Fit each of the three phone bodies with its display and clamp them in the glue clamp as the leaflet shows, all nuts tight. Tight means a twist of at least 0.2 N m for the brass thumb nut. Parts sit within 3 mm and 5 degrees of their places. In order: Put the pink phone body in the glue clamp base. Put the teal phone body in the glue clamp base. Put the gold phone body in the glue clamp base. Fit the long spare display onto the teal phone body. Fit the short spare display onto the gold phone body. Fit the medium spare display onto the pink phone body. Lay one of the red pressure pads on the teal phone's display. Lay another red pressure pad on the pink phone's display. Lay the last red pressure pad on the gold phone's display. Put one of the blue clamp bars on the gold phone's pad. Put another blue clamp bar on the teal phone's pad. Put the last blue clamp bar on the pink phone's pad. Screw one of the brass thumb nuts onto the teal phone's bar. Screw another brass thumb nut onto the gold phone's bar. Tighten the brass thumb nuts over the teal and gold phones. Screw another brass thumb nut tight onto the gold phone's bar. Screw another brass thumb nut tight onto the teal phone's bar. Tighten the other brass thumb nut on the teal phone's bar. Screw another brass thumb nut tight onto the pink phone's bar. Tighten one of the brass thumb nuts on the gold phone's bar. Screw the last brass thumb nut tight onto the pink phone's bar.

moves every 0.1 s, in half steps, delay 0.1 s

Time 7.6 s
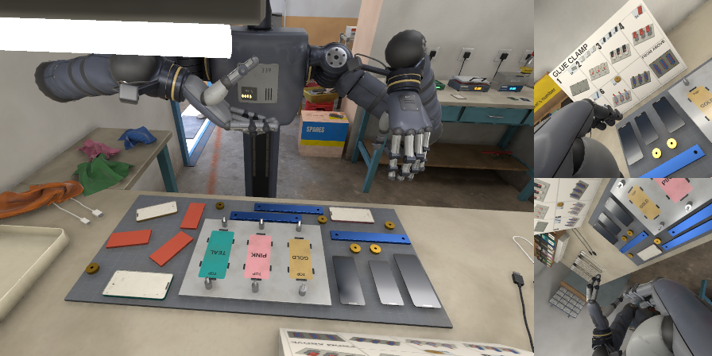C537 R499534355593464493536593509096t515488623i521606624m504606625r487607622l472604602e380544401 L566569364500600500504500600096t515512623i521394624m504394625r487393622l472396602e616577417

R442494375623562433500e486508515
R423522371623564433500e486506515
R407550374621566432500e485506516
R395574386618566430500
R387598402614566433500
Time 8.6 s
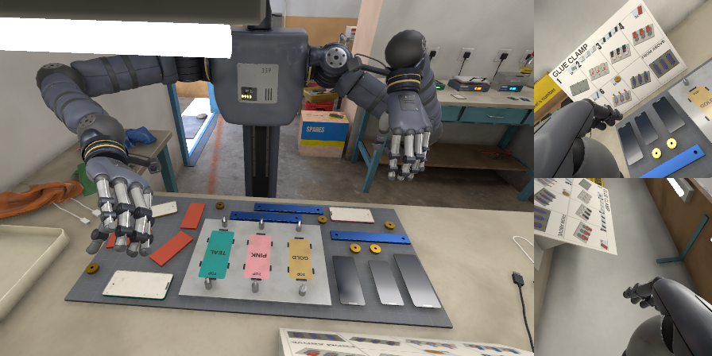C537 R446574304494562421581457460096t515488623i521606624m504606625r487607622l472604602e374547408 L566569364500600500504500600096t515512623i521394624m504394625r487393622l472396602e616577417

R412616527568566456500e494506510
R423602539561564463500e495506508
R433590545554558470500e496502507
R447578547547552475500e497502505
R456562543539546480500e498500503
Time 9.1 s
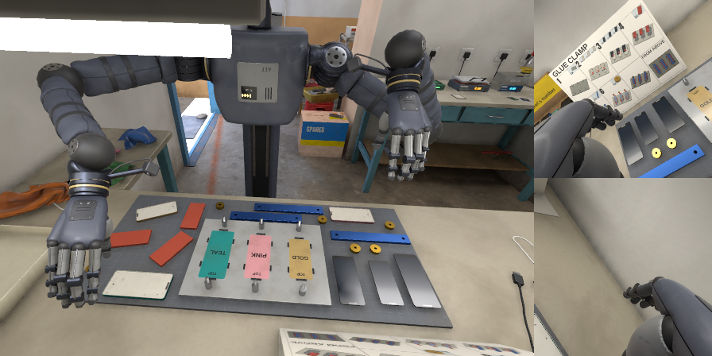C537 R425603315492596474526477406096t515488623i521606624m504606625r487607622l472604602e372548411 L566569364500600500504500600096t515512623i521394624m504394625r487393622l472396602e616577418

R465550540531538484500e498502503
R474536533524528489500e499502502
R484524525518520495500e500500500
R491512514511512498500e500500500
Re502500497
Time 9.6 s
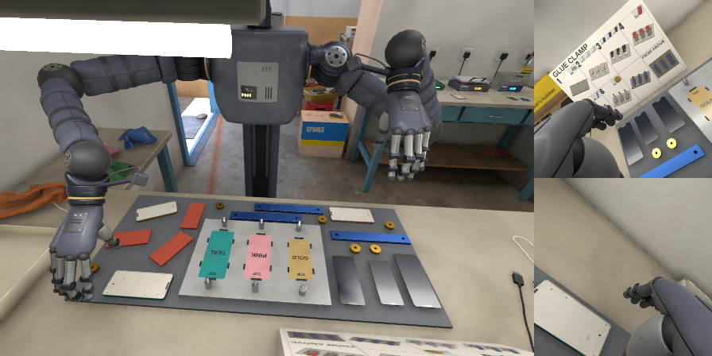C537 R418614324500600499497499400096t515488623i521606624m504606625r487607622l472604602e371548412 L566569364500600500504500600096t515512623i521394624m504394625r487393622l472396602e616577418

R500500500
hold
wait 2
Li501500500r500507501l500501500
Li502500500m501500500r500533498l502518507
Lm502500500r502561474l505549500
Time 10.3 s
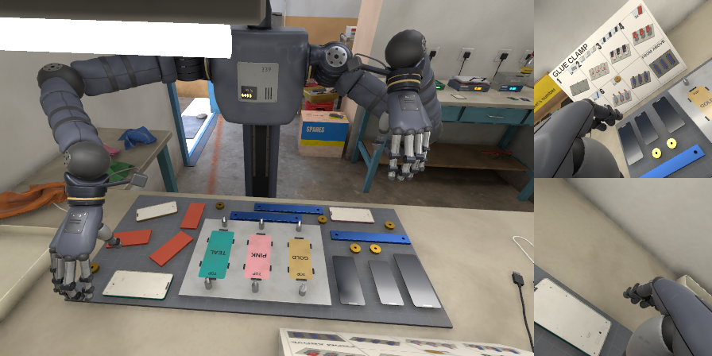C537 R418614325500600500496500400096t515488623i521606624m504606625r487607622l472604602e371548412 L566569364500600500504500600096t515512623i522395624m504394625r487399622l472398603e616577418

Li502500500r502553453l507561474
Lr504528453l505542452
Lr502506474l503514463
Lr500501492l500500482
Lr500499495l500499494
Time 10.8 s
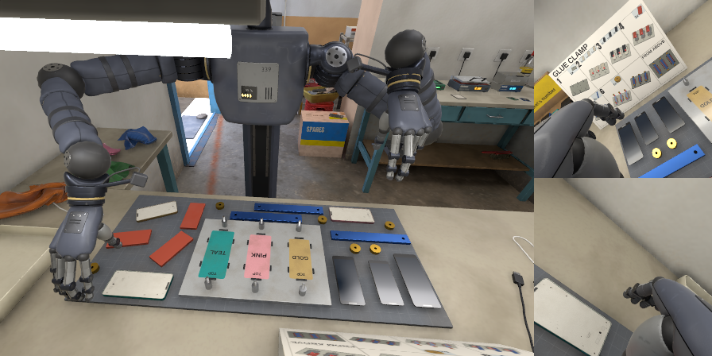C537 R418614325500600500496500400096t515488623i521606624m504606625r487607622l472604602e371548412 L566569364500600500504500600096t515512623i524395624m506394625r491461570l479462564e616577418

hold
Ri501500500r500493501l500499501 Lr500500498
Ri502500500m501500500r500467498l502482507 Lr500500499
Rm502500500r502439474l505451500
Ri502500500r502447453l507439474
